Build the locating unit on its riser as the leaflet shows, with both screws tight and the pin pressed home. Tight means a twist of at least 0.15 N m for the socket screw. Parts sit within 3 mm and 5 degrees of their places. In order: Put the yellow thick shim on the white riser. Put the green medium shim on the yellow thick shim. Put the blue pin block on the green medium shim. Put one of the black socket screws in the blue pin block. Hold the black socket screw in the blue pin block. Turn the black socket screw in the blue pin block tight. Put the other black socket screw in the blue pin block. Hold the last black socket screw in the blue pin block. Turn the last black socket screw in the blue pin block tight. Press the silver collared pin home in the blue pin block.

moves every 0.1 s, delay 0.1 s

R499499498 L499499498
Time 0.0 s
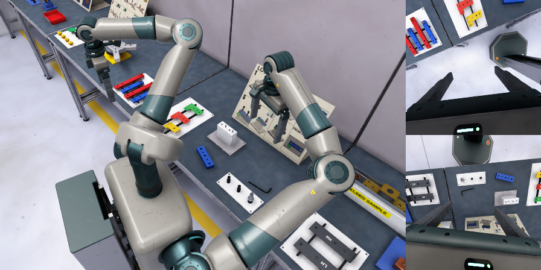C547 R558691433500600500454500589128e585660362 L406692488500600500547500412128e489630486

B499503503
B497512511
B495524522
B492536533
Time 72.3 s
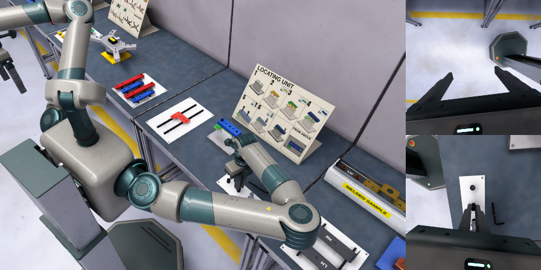C547 R540759417500600500587500549012e564680337 L307692499500600500578500437128e384630530

R499468499
R499467499
R500471499
R500481499
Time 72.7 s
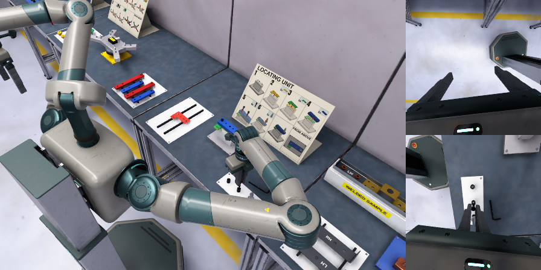C547 R540749417500600500587500549012e562676335 L306691499500600500578500437128e384630529

R500490499
hold
hold
hold
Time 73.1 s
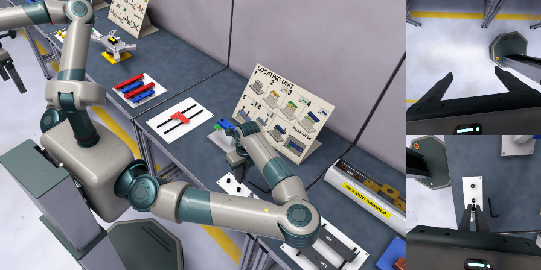C547 R540745417500600500587500549012e562675335 L307692499500600500578500437128e384630529

R498494514500488500500
R496488530500475500500e506481534
R495482547500457500500e508473551
R494479554500445500500e507473558
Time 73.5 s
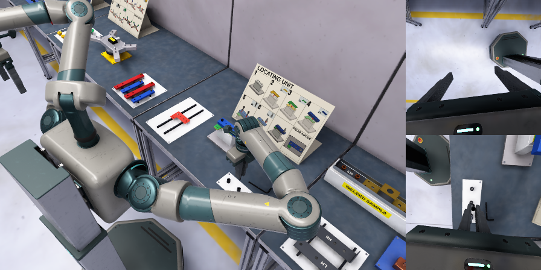C547 R539743425500600500572500569012e564670345 L307691498500600500578500437128e384630529

R493479556501437499500e505478559
R493481553501434499500e503483557
R494483550501433499500e501488553
R496483548500432500500e499491550
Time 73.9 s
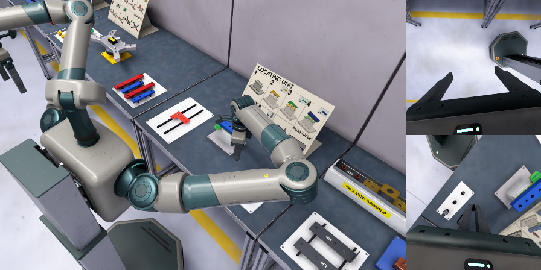C547 R537736444501600500505500600012e565663364 L306692499500600500578500437128e384630530

R497483547500432500500e498494549
R497484547500432499500e497497548
R497484548500432499500e495498549
R496485550500433499500e493499551
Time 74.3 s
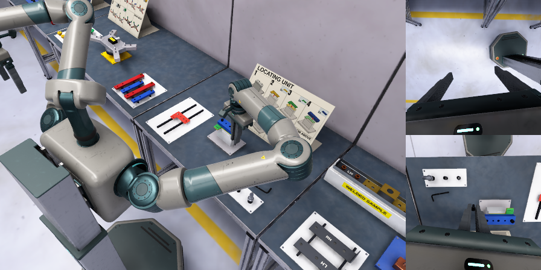C547 R536731461501600500431501572012e564662381 L306692499500600500578500437128e384630529

R495486555500435499500e490500555
R493490557500439499500e488502557
R493497551500451499500
R494504540500465499500
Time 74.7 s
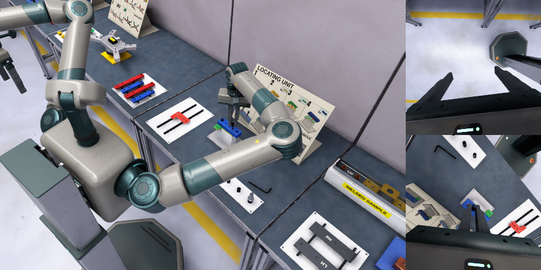C547 R534727480501600499400501508012e560662399 L306692499500600500578500437128e384630529

R497505524501480499500
R499503510
hold
hold
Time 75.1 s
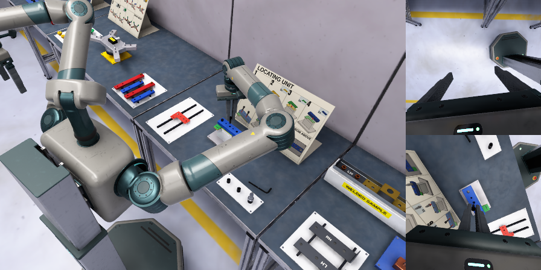C547 R534729486502600500400502491012e559663405 L306692499500600500578500437128e384630529

hold
R500500497
R500502495
R500506495
R500511496
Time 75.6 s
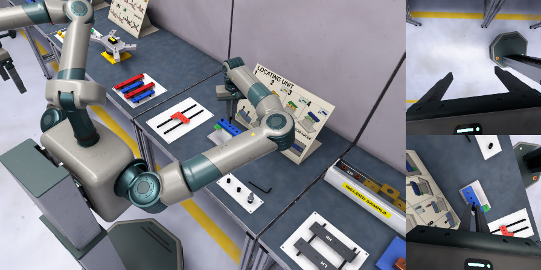C547 R534729485502600501400502491012e559664404 L306692499500600500578500437128e384630529

R500514498
R500514499
R500509499
hold
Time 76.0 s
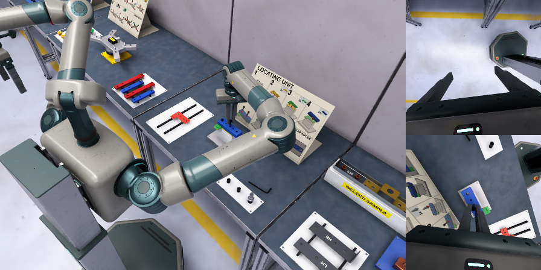C547 R534734485502600500400502491012e560666404 L306692499500600500578500437128e384630529

hold
hold
R500502499
R500505498500500501500
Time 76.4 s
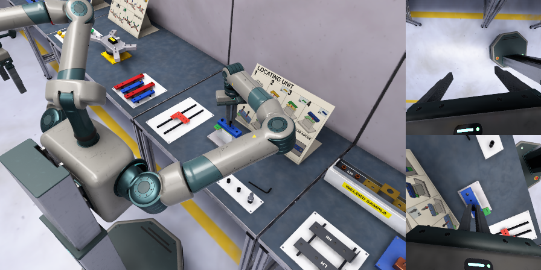C547 R534734485502600501400502491012e560667404 L306692499500600500578500437128e384630529

R500508498
R500508498500500501500
R500508498500500501500
R500507498500504501500
